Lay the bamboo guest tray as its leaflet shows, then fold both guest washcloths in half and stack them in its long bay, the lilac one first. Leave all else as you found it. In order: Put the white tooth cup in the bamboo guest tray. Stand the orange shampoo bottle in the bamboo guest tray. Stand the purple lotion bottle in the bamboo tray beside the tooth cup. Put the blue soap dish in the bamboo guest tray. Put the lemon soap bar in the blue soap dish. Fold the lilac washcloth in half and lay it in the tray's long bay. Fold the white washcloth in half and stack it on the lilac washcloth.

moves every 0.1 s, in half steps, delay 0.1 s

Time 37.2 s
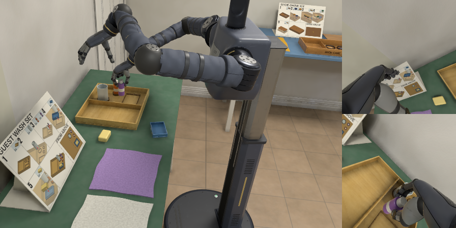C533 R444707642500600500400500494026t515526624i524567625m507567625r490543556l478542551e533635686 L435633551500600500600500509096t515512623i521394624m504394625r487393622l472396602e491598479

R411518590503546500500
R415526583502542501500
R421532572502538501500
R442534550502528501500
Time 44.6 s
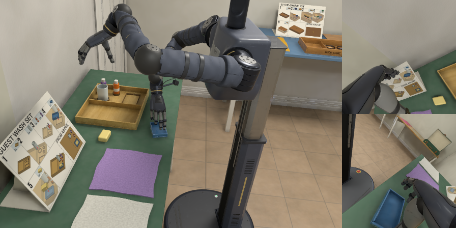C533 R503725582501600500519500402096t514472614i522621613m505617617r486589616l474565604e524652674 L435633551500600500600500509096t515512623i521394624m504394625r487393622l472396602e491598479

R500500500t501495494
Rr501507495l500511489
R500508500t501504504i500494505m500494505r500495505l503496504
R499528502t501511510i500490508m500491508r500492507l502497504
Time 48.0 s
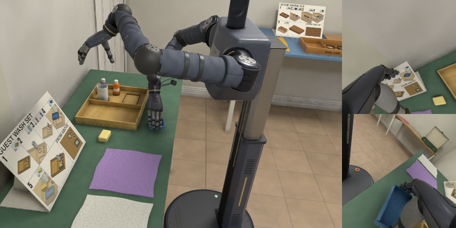C533 R498726590500600500514500401096t515484621i521608623m504605625r487605622l472601604e526648678 L435633551500600500600500509096t515512623i521394624m504394625r487393622l472396602e491598479

R437466609500516500500t498520504i499488504m501495501
R434478612502516501500
R433488614503514500500
R432498612501514498500e506478508
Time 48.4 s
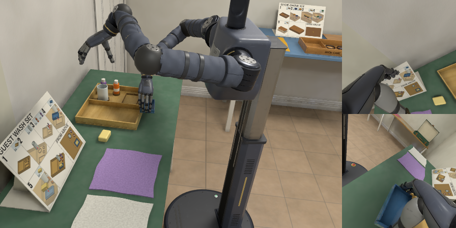C533 R484718613500600500502500400096t515485622i521608623m504606625r487606622l472601604e533637685 L435633551500600500600500509096t515512623i521394624m504394625r487393622l472396602e491598479

R433508611500514500500
R434516612502512501500
R440530606503510500500
R444538594503508500500
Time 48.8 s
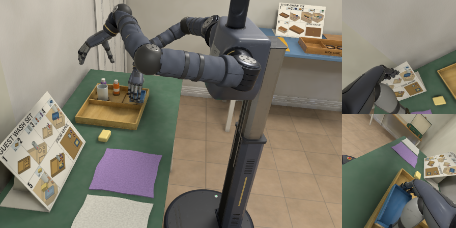C533 R470720638500600500492500400096t515485622i521608623m504606625r487606621l472601604e533635686 L435633551500600500600500509096t515512623i521394624m504394625r487393622l472396602e491598479

R462540564
R478536536502502501500r501495501
R493522515
R499506504
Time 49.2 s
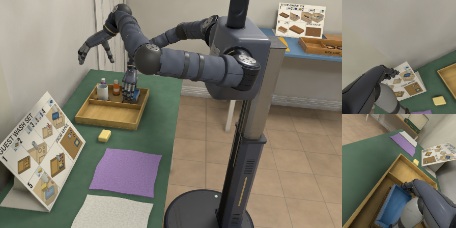C533 R461728653500600500488500401096t515485622i521608623m504606625r487606621l472601604e528642681 L435634551500600500600500509096t515512623i521394624m504394625r487393622l472396602e491598479

hold
hold
R501500498
R500504497
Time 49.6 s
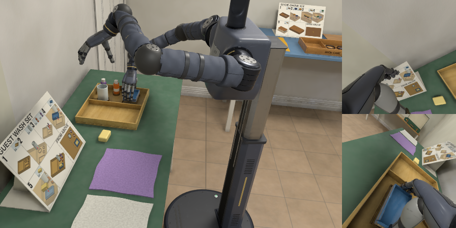C533 R460729654500600501488501401096t515485622i521608623m504606625r488606621l472601604e528643681 L435633551500600500600500509096t515512623i521394624m504394625r487393622l472396602e491598479

R501508496
R502510494
R501510496
R500510497
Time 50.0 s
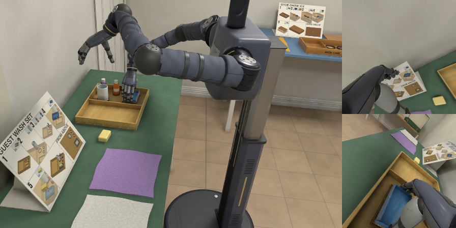C533 R460731653500600501488501401096t515485622i521608623m504606625r488606621l472601604e527644680 L435633551500600500600500509096t515512623i521394624m504394625r487393622l472396602e491598479

R501510498
R500510500
R500508500
hold
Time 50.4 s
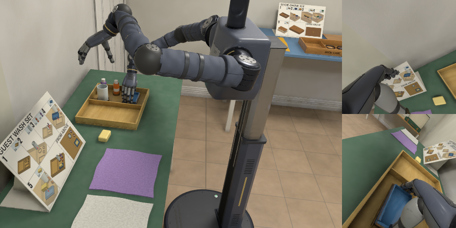C533 R460733653500600501488501401096t514485622i521608623m504606625r488606621l472601604e527645679 L435633551500600500600500509096t515512623i521394624m504394625r487393622l472396602e491598479

hold
Rt499518503r500495501
hold
R501502498t499513503i500491503m500495501r500496501
Rt500503501i500497501m500499500r500499500
Rt500499500i500501500m500501500r500501500l500501499
Rt500498500i500503499m500503499r500502499l500503498
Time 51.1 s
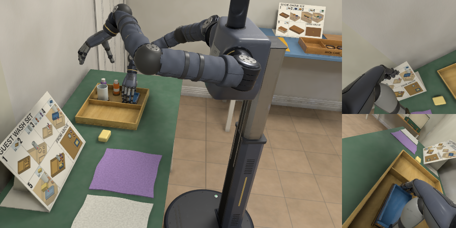C533 R460734653500600501488501401096t514484622i521609623m504607625r487606621l472601604e527645679 L435633551500600500600500509096t515512623i521394624m504394625r487393622l472396602e491598479

Rt500499500i500507497m500504498r500504499l500504498
Rt500498499i500506497m500506497r500505498l500505497
R500500500t501494495i500508495m500509494r500507496l500508494
Rt501494496i500501499m500505497r500504497l500506495
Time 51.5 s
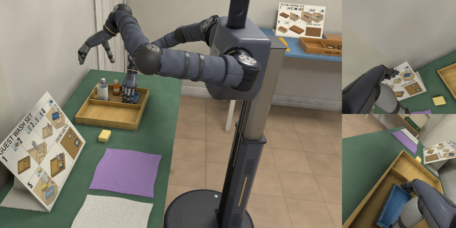C533 R461734653500600501488501401096t514481620i521614621m504610623r487610620l472605602e527646679 L435633551500600500600500509096t515512623i521394624m504394625r487393622l472396602e491598479

Rt500498498i500498500m500501499l500503498
Rt501502500m500498501l500501500
Rt502503501
Rt500503501
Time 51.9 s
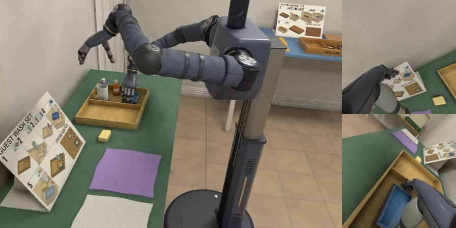C533 R461734653500600501488501401096t515477618i521614620m504615620r487614617l472611597e527646679 L435633551500600500600500509096t515512623i521394624m504394625r487393622l472396602e491598479

R500494500
R500476500e499480510
R498456496t500503502i500495503m500496503r500496503l500491506
R495448481t500510505i500489505m500489504r500489504l500487508
